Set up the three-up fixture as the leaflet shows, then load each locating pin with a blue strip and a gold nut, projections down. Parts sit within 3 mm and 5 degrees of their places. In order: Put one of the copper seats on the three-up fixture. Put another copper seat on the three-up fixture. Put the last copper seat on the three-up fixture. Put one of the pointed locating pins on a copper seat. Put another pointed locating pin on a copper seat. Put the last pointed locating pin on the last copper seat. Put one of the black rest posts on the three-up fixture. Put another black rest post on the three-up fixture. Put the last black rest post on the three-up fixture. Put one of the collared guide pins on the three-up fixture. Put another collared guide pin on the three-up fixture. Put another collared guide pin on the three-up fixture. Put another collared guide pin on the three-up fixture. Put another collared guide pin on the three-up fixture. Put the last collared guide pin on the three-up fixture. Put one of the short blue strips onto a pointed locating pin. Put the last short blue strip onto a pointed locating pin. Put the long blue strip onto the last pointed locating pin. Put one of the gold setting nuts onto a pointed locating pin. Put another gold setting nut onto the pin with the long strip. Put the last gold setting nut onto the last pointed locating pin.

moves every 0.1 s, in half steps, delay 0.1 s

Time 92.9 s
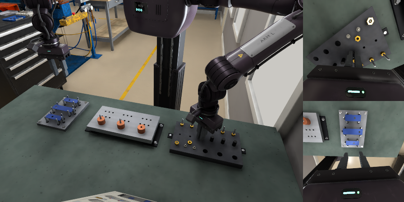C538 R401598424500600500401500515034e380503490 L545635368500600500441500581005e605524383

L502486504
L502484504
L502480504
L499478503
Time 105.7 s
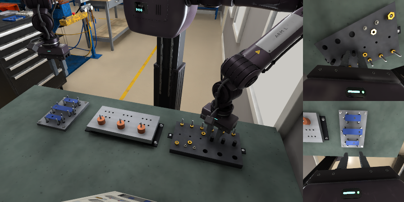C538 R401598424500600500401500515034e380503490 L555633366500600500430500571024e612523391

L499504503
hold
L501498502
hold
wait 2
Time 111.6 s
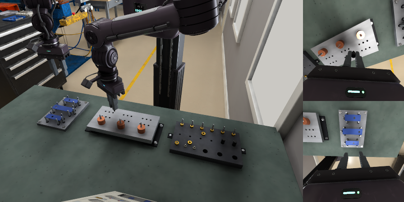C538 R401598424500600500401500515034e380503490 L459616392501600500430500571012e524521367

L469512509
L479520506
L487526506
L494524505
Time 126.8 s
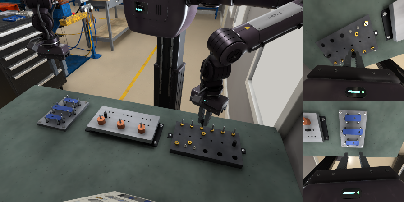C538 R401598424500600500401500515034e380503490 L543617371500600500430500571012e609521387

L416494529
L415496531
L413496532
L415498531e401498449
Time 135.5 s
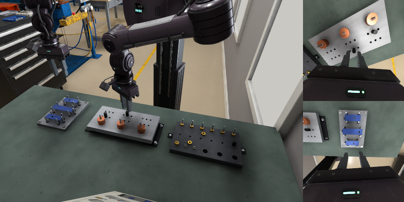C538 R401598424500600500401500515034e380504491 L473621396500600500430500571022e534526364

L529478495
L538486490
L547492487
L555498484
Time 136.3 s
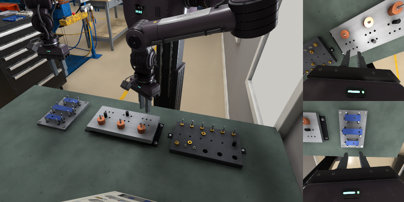C538 R401598425500600500401500515034e380505491 L494617389500600500430500571022e555522361

L586498470
L589500473
L589500473
L588502471
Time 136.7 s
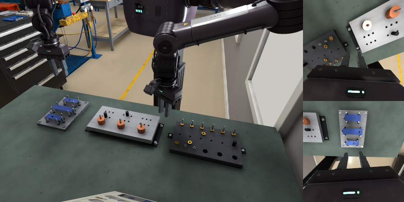C538 R401598424500600500401500515034e380504491 L513617382500600500430500571022e576520365

L587502472
L587502472
L587500472e577496560
L588500474
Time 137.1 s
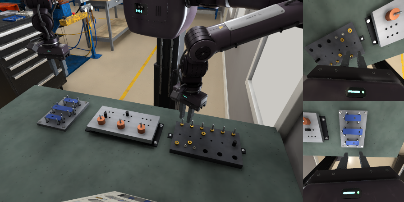C538 R401598424500600500401500515034e380504491 L532617375500600500430500571022e598521377

L586500475
L584500476
L580498476
L573498477
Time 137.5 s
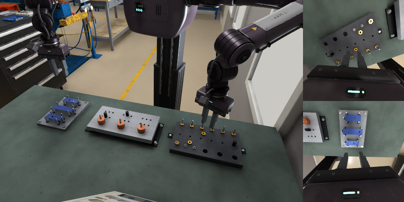C538 R401598424500600500401500515034e380503490 L551617369500600500430500571022e614521393

L567498478
L562498480e520510539
L555500486
L546506488
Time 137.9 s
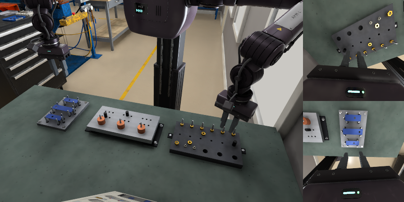C538 R401598424500600500401500515034e380504490 L566617364500600500430500571022e620522404

L538514490
L528522493
L520530495
L510536497
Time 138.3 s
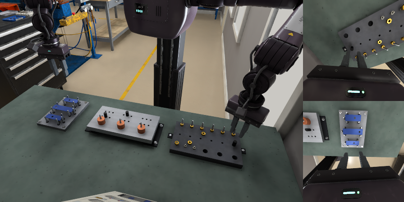C538 R401598424500600500401500515034e380504490 L573621361500600500430500571022e622523408

L503536501
L501530502
L501526502
L499522503
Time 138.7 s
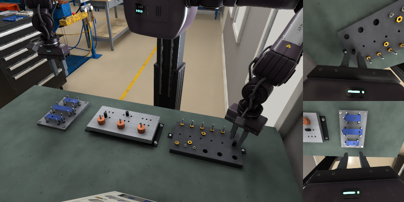C538 R401598424500600500401500515034e380504490 L574629360500600500430500571022e621523405

L499518503
L499514503
L499510503
L498504501
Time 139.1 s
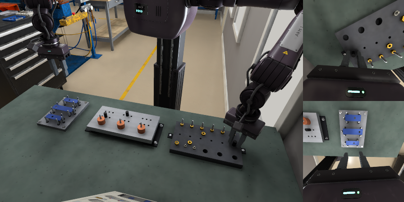C538 R401598424500600500401500515034e380504490 L574633361500600500430500571022e620523403

hold
L501498502
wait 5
L499498503
L497498504
hold
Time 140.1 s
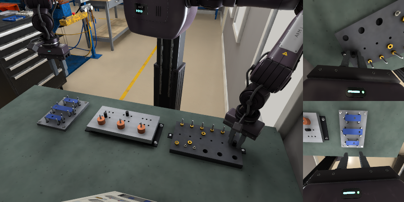C538 R401598424500600500401500515034e380504490 L574634361500600500430500571022e620523403

hold
hold
L500500504
L503502505500500500478
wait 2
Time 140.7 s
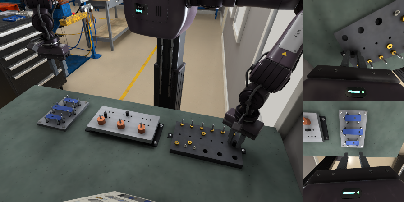C538 R401598424500600500401500515034e380504490 L574634361500600500430500571022e620523403

hold
hold
hold
hold
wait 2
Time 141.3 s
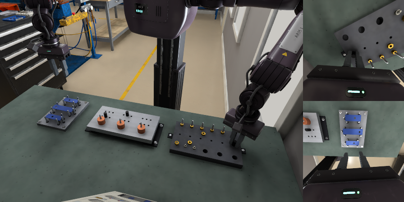C538 R401598424500600500401500515034e380504490 L574634361500600500430500571012e620523403

hold
L499494503
L499490503
L499486503
L499482503
L499480503
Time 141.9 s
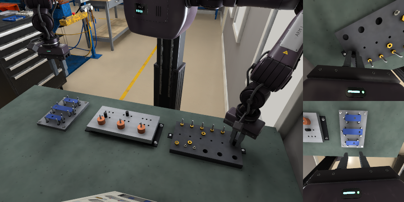C538 R401598424500600500401500515034e380504490 L574633361500600500430500571012e620523404

L500476504
L499472503
L497468504
L493460504
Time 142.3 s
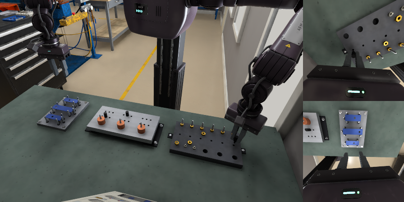C538 R401598424500600500401500515034e380504490 L574628361500600500430500571012e621522406

L487458504
L477466507
L469474509
L459482512
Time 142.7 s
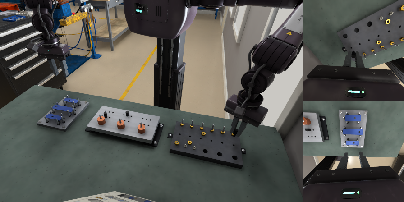C538 R401598424500600500401500515034e380504490 L571619362500600500430500571012e622522408

L449488514
L442494518
L435498517
L428498518
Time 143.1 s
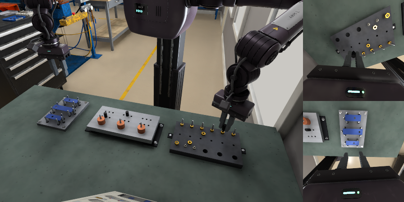C538 R401598424500600500401500515034e380504490 L560617365500600500430500571012e619522401

L425496520e458492434
L420498524
L416500524e435492425
L415502527
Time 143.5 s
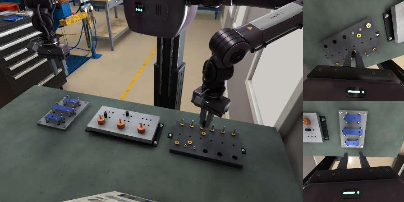C538 R401598424500600500401500515034e380503490 L543617369500600500430500571012e609521387

L414498525
L412498526
L414498525e409496443
L418498523
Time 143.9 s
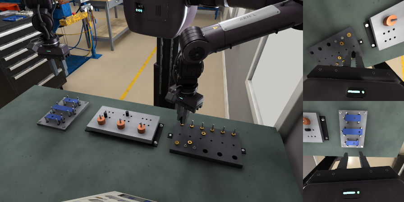C538 R401598424500600500401500515034e380503490 L524617374501600500430500571012e592521372

L423498521
L430500522
L437498518
L445498516
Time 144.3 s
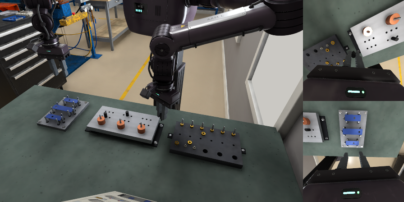C538 R401598424500600500401500515034e380503490 L506617379501600500430500571012e573521364

L454500514e445500489
L461506511
L469514509
L479522506
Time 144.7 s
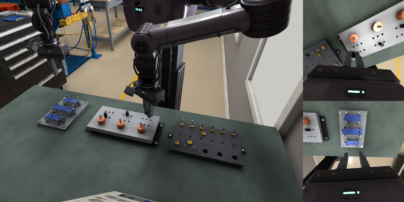C538 R401598424500600500401500515034e380503490 L495618382500600500430500571012e560522362

L487526504
L493526504
L499522503
L503516501
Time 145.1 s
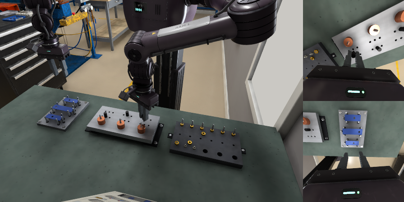C538 R401598424500600500401500515034e380503490 L491623383500600500430500571012e555525362

L504510500
hold
hold
hold
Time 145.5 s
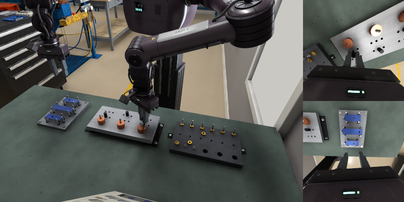C538 R401598424500600500401500515034e380503490 L491626383500600500430500571012e555527362

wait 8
L503500501
L504500500
hold
hold
hold
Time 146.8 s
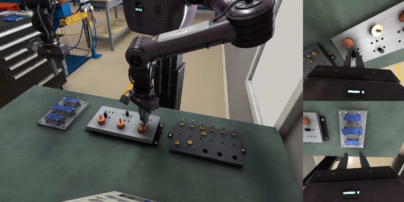C538 R401598424500600500401500515034e380503490 L491626383500600500430500571012e555527362

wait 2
L503500501
L504500500
L504502500
L503504501
L503506501
L503504501
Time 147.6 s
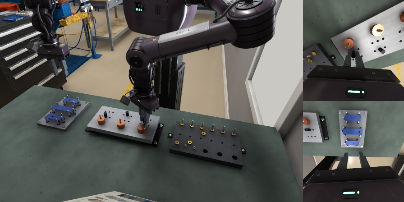C538 R401598424500600500401500515034e380503490 L491627383500600500430500571012e555527362

L503506501
L504508500
L504506500
hold
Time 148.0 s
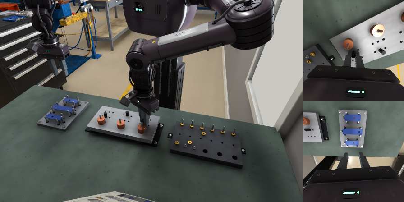C538 R401598425500600500401500515034e380503490 L491628383500600500430500571012e555528362

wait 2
L504502500
L504504500
L504506500
L504506500
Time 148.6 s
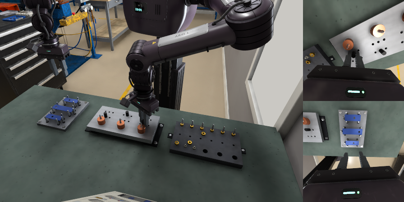C538 R401598425500600500401500515034e380503490 L491629383500600500430500571012e555529362

L505506502
L505506502
L505506502
L505508502
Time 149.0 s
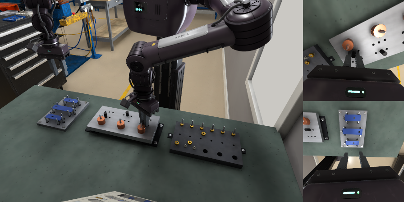C538 R401598425500600500401500515034e380503490 L491630383500600500430500571012e555529362

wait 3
L505506502
L505502502e495496498
L505500502
L505498502
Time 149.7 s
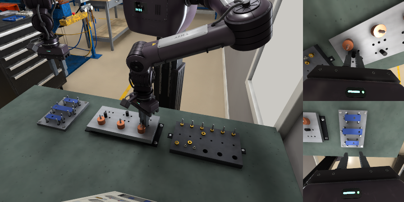C538 R401598424500600500401500515034e380503490 L491630383500600500430500571012e555529362

hold
L505498502500500500514
L505498502500500500510
hold
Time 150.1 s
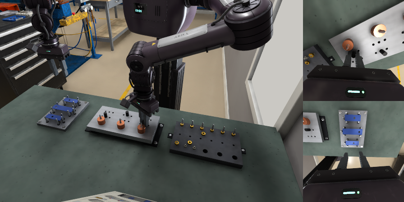C538 R401598424500600500401500515034e380504491 L491630383500600500430500571012e555528362

hold
hold
hold
hold
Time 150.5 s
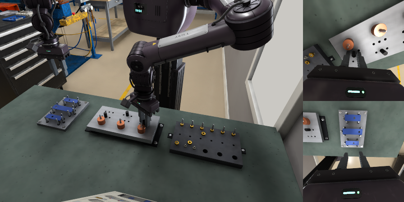C538 R401598424500600500401500515034e380504491 L492630383500600500430500571022e555528362

L500498500
hold
hold
hold
L503496501
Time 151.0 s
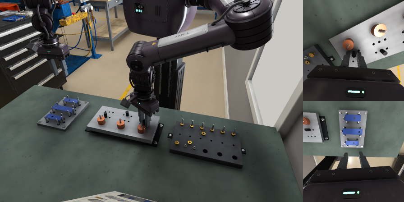C538 R401598424500600500401500515034e380504491 L491630383500600500430500571022e555528362

L503490501
L503486501
L503482501
L503478501
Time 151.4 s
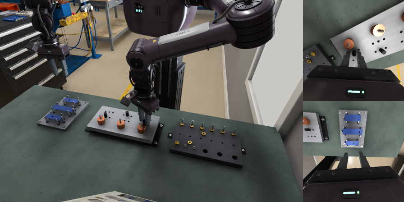C538 R401598424500600500401500515034e380504491 L492627383500600500430500571022e555527362

L503476501
L504470500500506500500
L508466503500510500496
L518472504500514500500
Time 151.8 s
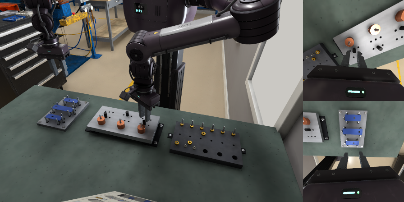C538 R401598424500600500401500515034e380504491 L492621383500600500432500573022e557525362

L527478504500516500500
L536486504500522500506
L542492503500526500500e534486505
L546496506500530500500
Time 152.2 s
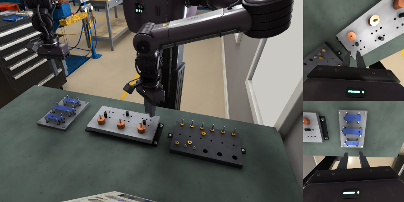C538 R401598424500600500401500515034e380504491 L498617383500600500444500583018e562522362

L544498507500532500500
L544500507500532500500
L543502505500534500500
L543502505499534498500
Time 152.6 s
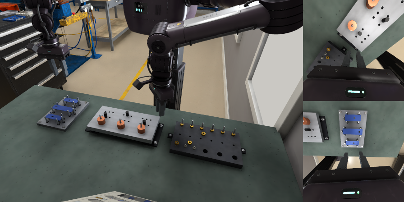C538 R401598424500600500401500515034e380503490 L508617384500600500466500594018e572520364

L543500505499534498500
L543498505500532500500
L544498507500532500500
L544500507500534500500
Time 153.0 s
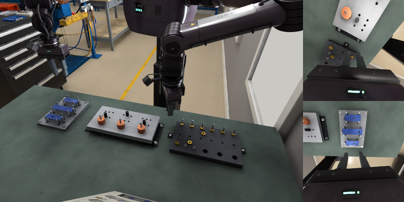C538 R401598424500600500401500515034e380503490 L517617385500600500491500600018e581519367

L545500504500532500500
L542506503500528500500e539496523
L536512504500524500500
L527522504500520500500
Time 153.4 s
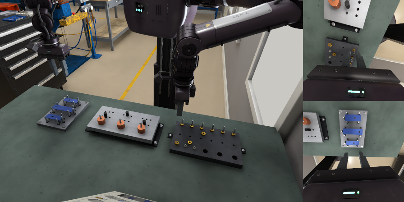C538 R401598424500600500401500515034e380503490 L526618386500600500515500599018e591519372

L517530503500516500500
L510530502500512500500
L504526503
L501524502500502500500
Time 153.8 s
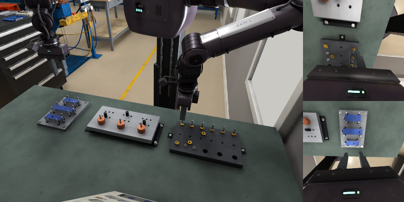C538 R401598424500600500401500515034e380503490 L530624386500600500526500597018e595521374

L501522502
L503522501
L501520502498500501500
L501516502
